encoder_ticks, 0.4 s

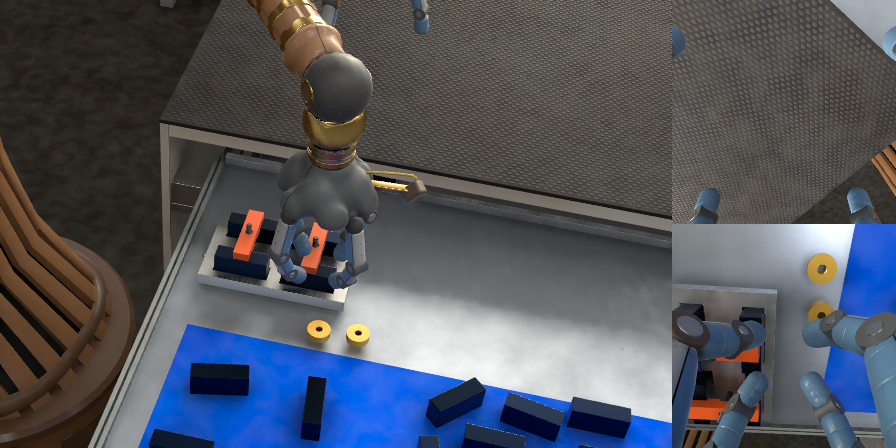R joints -40 80 93 86 100 86 -103, 765 -255 103, 1 0 -100, -55 -84 -1, 50, tips 0 -35 179, 35 0 179, 0 35 179, -35 0 179. L joints 33 113 -104 102 -69 73 -26, 670 94 276, 0 0 -100, 0 -100 0, 195, tips 0 110 179, 110 0 179, 0 -110 179, -110 0 179. Torso joints 427. Camera 1051 -1281 1147, -19 71 -68, 94 33 8
1590,2959,3109,3026,3191,3025,875,50,0,-35,179,35,0,179,0,35,179,-35,0,179,2421,3336,868,3211,1258,2876,1747,195,0,110,179,110,0,179,0,-110,179,-110,0,179,427

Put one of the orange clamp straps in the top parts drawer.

1513,2961,3121,3075,3187,3024,923,50,0,-35,179,35,0,179,0,35,179,-35,0,179,2420,3335,867,3211,1258,2875,1747,195,0,110,179,110,0,179,0,-110,179,-110,0,179,427
